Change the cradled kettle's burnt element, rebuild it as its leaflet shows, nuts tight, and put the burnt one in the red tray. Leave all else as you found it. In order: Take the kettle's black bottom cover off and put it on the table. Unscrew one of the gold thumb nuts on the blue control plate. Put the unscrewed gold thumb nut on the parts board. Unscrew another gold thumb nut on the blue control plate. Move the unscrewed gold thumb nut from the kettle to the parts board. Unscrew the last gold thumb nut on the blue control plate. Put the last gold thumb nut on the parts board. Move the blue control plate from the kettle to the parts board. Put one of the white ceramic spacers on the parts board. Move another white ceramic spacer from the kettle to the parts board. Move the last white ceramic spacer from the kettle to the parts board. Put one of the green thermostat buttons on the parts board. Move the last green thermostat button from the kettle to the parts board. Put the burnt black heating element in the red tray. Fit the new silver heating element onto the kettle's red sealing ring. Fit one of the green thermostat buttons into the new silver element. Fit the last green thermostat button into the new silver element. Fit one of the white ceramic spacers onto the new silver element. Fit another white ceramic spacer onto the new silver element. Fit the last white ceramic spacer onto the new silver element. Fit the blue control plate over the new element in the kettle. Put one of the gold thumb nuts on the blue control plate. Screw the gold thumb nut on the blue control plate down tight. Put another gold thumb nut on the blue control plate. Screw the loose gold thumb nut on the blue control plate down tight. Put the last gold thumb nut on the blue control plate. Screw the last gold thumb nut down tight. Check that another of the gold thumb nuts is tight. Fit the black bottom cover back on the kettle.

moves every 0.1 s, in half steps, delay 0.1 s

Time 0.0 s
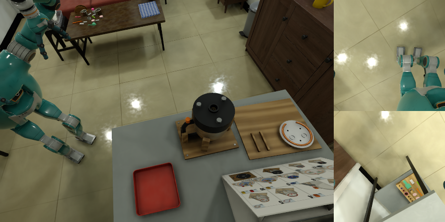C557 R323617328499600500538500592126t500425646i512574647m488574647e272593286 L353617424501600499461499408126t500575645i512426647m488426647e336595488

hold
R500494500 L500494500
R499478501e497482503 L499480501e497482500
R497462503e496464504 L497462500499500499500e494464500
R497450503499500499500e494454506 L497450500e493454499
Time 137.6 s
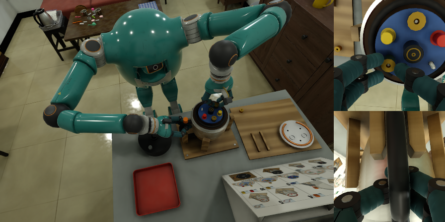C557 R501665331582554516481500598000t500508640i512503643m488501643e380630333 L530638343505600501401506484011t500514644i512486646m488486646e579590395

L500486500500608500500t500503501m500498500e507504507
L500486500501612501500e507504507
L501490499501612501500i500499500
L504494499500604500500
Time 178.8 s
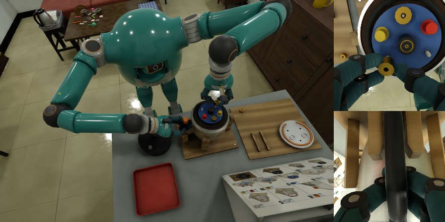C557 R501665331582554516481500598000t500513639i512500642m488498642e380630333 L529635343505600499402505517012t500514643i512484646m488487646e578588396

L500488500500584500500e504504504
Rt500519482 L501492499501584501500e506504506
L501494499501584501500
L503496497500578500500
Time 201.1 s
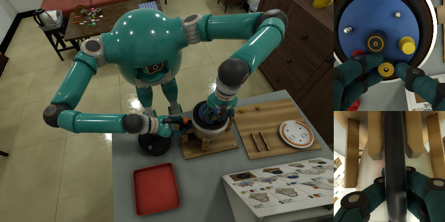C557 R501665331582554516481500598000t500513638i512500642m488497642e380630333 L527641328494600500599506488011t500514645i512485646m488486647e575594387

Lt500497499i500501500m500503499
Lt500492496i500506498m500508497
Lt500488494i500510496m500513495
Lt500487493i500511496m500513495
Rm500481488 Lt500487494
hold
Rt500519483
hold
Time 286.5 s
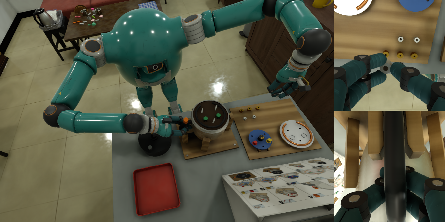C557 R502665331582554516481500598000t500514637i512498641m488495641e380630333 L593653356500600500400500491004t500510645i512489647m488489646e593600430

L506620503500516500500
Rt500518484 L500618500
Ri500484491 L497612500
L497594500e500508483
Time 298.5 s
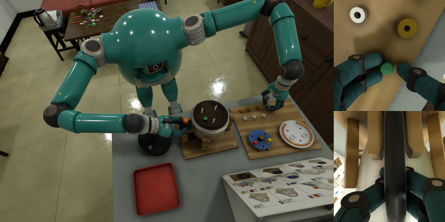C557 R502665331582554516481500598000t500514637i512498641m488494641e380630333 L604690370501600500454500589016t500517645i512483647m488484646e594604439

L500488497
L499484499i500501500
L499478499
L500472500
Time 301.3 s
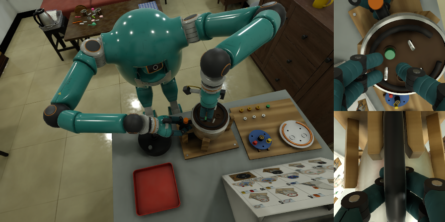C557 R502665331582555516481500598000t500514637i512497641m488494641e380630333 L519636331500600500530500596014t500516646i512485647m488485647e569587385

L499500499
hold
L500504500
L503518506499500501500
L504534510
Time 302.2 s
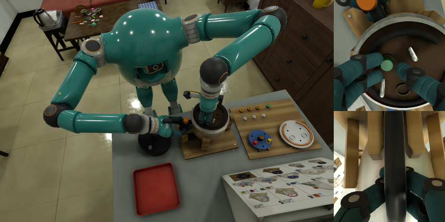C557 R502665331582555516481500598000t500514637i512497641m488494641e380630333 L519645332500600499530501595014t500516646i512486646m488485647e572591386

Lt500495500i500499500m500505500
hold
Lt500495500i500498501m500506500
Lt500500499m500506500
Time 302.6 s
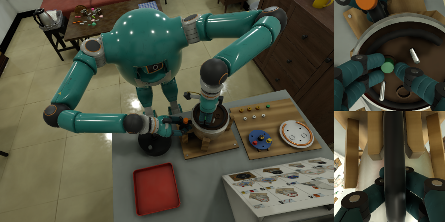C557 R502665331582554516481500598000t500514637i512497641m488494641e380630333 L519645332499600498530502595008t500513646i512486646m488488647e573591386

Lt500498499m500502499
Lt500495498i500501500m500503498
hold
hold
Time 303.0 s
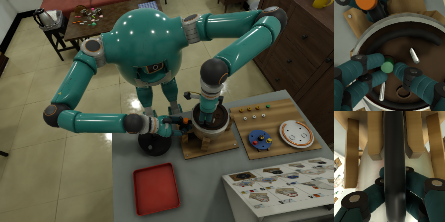C557 R502665331582554516481500598000t500514637i512497641m488494641e380630333 L519645332499600498530502595007t500512645i512486646m488490647e573591386

L497504500
L499500499
L499494499
L497488500
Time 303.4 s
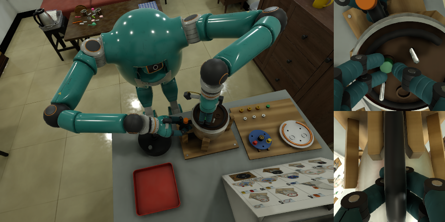C557 R502665331582554516481500598000t500514637i512497641m488494641e380630333 L519645332499600499530501595006t500511645i512486646m488490646e573591386

L497478500
L499472499
Rm500487492 L499466499t500498499
L497466500e493482504
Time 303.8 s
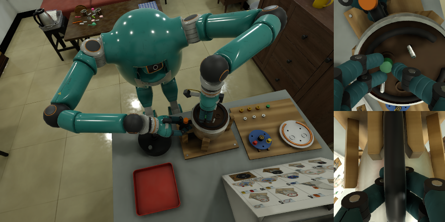C557 R502665331582554516481500598000t500514637i512497641m488494641e380630333 L520640332500600499530501595006t500511645i512485646m488490646e571589386

L497478500m500502499
L499492499
hold
hold
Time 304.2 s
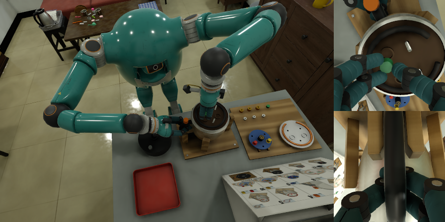C557 R502665331582554516481500598000t500514637i512497641m488494641e380630333 L519636332500600499530501595006t500511645i512485646m488490646e571587386

L521490507500486500500
L548482515500472500500
Rm500486492 L579484523500466500500
Rt500517484 L603492531501466499500
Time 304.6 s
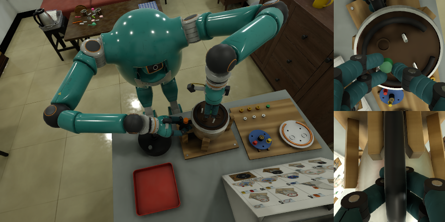C557 R502665331582554516481500598000t500514637i512497641m488494641e380630333 L527634334500600499517501599006t500511645i512485646m488490646e576588393

L618496535501466499500e552512578
L618498535500466500500e546512581
Rt500517485 L618500535500468500500e540518575
Rt500517486 L618500535501468499500e532516570
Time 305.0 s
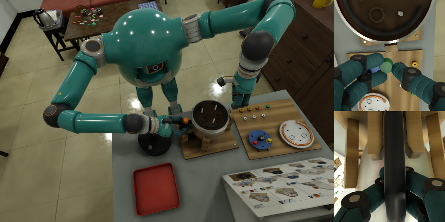C557 R502665331582554516481500598000t500514637i512497641m488494641e380630333 L552633342499600499491501600006t500511645i512485646m488490646e586591410

L620500534500466497500
Rm500486491 L620500534500466497500
Rt500517485 L618502535501468499500
L616506535501468499500
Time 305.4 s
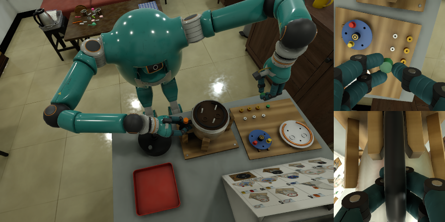C557 R502665331582554516481500598000t500514637i512497641m488494641e380630333 L576633349500600499469501595006t500511645i512485646m488490646e590594420

Rt500517484 L607530532500466497500
L594560528500466497500t500497499i500502499
L568590520500468500500
L541610513500468500500
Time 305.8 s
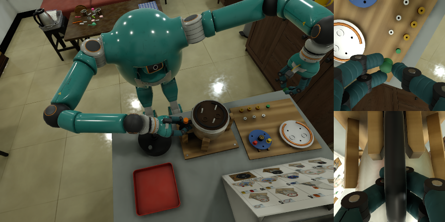C557 R502665331582554516481500598000t500514637i512497641m488494641e380630333 L599640357500600500446500584006t500511645i512485646m488490646e593598429

L518620507500472497500i500503499
L506622503499480499500
Rt500517485 L500622500499490499500
L497616500
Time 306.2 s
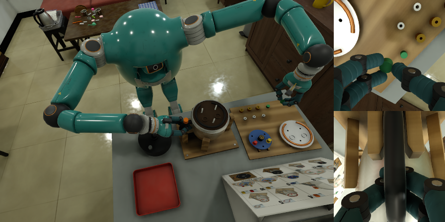C557 R502665331582554516481500598000t500514637i512497641m488494641e380630333 L606669359500600500430500571006t500511645i512486646m488490646e594603432

L497598500
L497572500e499504482
L499540499
L499516499
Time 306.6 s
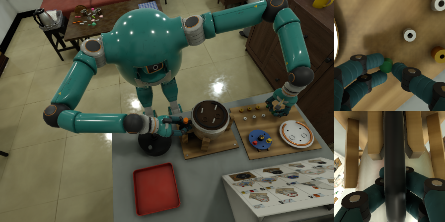C557 R502665331582555516481500598000t500514637i512497641m488494641e380630333 L606689359501600500430500571006t500511645i512486646m488490646e594604428

L499508501
L499504499
hold
Rt500517484 Li500502500
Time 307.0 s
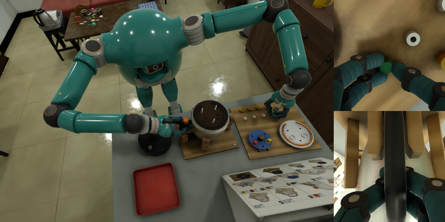C557 R502665331582554516481500598000t500514638i512497641m488494641e380630333 L606690358501600500430501571006t500511645i512486646m488491646e594604428

L499502501t500499500i500501500m500501500
Lt500501500i500499500m500499500
Rt500517485m500487492 Lt500503500i500498500m500498500
Lt500504500i500497500m500496500
Lm500497500
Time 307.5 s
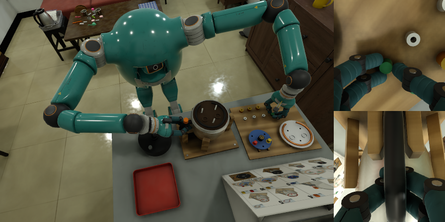C557 R502665331582554516481500598000t500514637i512497641m488494641e380630333 L605690358501600499430501571009t500512645i512484646m488489646e594604428

Li500498500
Lt500503501i500498500m500498500
Li500498500m500499500
Lt500503501
hold
Lt500504501
Rt500517484
Lt500508501i500498500m500496500
Lt500508502i500497501m500495501
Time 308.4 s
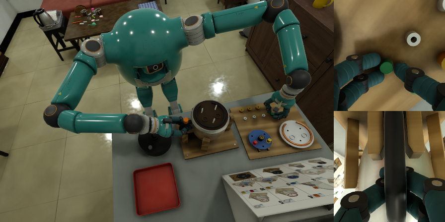C557 R502665331582555516481500598000t500514637i512497641m488494641e380630333 L606690358501600499430501571014t500515644i512482646m488487646e594604428

Rt500517485 Lt500508502i500499501
L499498499t500507502i500501501
L500494500
L499490501
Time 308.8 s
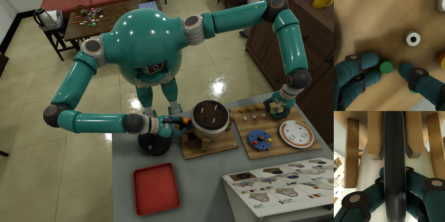C557 R502665331582554516481500598000t500514637i512497641m488494641e380630333 L606690358501600500430501571022t500521646i512480646m488482647e594604428

L497484500t500499500
L499476499t500496499
L499468499
L499456499t500497499
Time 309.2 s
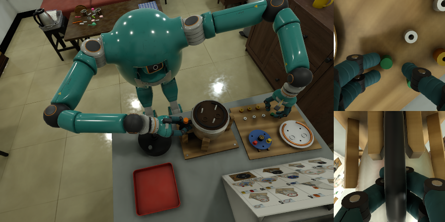C557 R502665331582554516481500598000t500514637i512497641m488494641e380630333 L606687359501600500430501571024t500523646i512481647m488482647e594604429

L499448499
Rt500517484 L499464499
hold
hold
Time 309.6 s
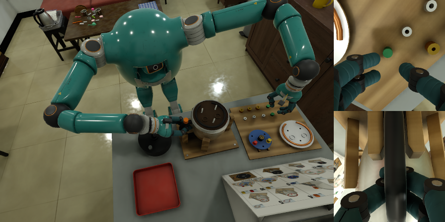C557 R502665331582554516481500598000t500514637i512497641m488494641e380630333 L606678358501600499430501571021t500520645i512481647m488482647e594603431

Rt500517485
Lm500499500
Lt500508503i500492502m500491502
Lt500525506i500475505m500474505
Lt500542503i500457502m500456502
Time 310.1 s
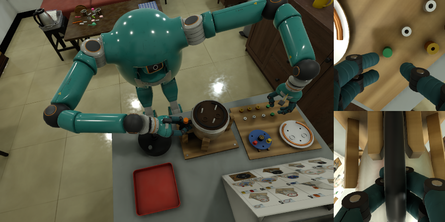C557 R502665331582554516481500598000t500514637i512497641m488494641e380630333 L606678358501600500430501571029t500524647i512477648m488478648e594603431

Lt500545498i500454498m500454498
Lt500532495i500467495m500467495
Lt500517495
Lt500507497
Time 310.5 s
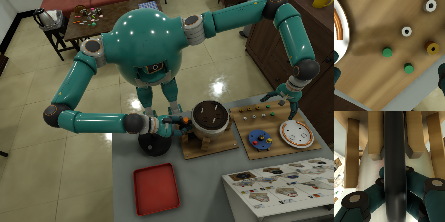C557 R502665331582554516481500598000t500514637i512497641m488494641e380630333 L606678358501600500430501571124t500571647i512430648m488429648e594603431

Rt500517484
L499494501t500497500i500503500m500504500
L499470501t500488500i500511500m500512500
L499442499t500488500i500511500
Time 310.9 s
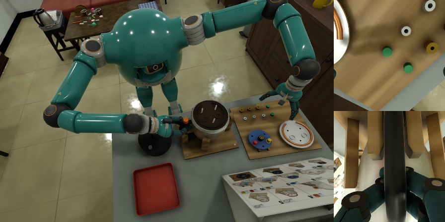C557 R502665331582554516481500598000t500515637i512497641m488494641e380630333 L605675359501600500430501571122t500570646i512431647m488432647e594603432

L499410499500496500500t500490499i500510499m500510499
L497388497500488500500t500493499i500510499m500510499
L487376496499476499500t500494500i500511500m500511500
L473378493500466497500t500495500i500512500m500512500
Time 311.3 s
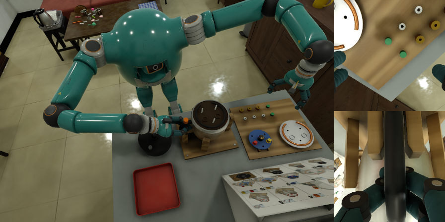C557 R502665331582554516481500598000t500515637i512497641m488494641e380630333 L604653358501600498423502564096t500558645i512445647m488445646e594600433

L446390485499460496500t500494500i500512499m500512498
L420412478499458496500t500493500i500512495m500512494
L397446472500458497500t500492500i500512489m500513488e489476463
L381476471500458497500t500491499i500513485m500512486
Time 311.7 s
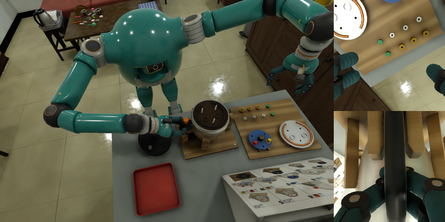C557 R502665331582554516481500598000t500514637i512497641m488494641e380630333 L589634354504600498408504538072t500551646i512461642m488462641e592596427

L376492468499458496500t500491496i500511489m500511490
L376500468500458497500t500491492i500510494m500510495
L373500468500458497500t500490488i500510498m500510498
L376502468500458497500t500488488i500513500m500513500e464470426
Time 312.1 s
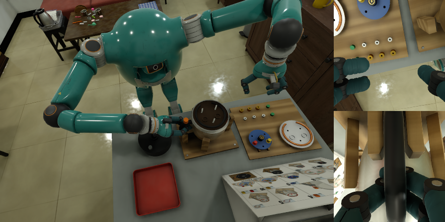C557 R502665331582554516481500598000t500515637i512497641m488494641e380630333 L562633347507600499401507507047t500538638i512474631m488475631e588592414

Rt500516486 L380508469500458497500t500490492i500512500m500511500
L394514472499460496500t500492496i500505500m500505500
L425524481500464497500t500494499i500504500m500504500
Rt500517485 L458530488500470497500t500495500
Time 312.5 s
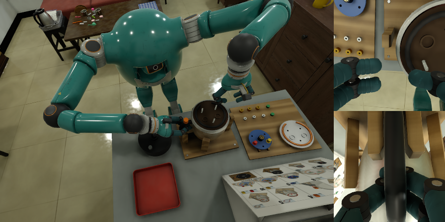C557 R502665331582554516481500598000t500514637i512497641m488494641e380630333 L541635342510599501402510482027t500528630i512484631m488484631e581587401

L482522496500482500500t500492500i500502500m500502500
hold
L500500500t500493500
Rt500517484 Lt500495500
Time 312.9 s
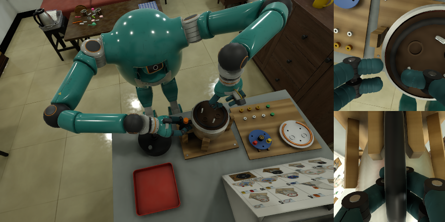C557 R502665331582555516481500598000t500515637i512497641m488494641e380630333 L538639341510599503405510471017t500520630i512486631m488486631e579587397

L499504499t500499499i500501499m500501499
L497524500499502501500t500496497i500505498m500505498
L497544500499502504500t500498500i500500499m500500499
L499552499i500499500m500499500e507512501
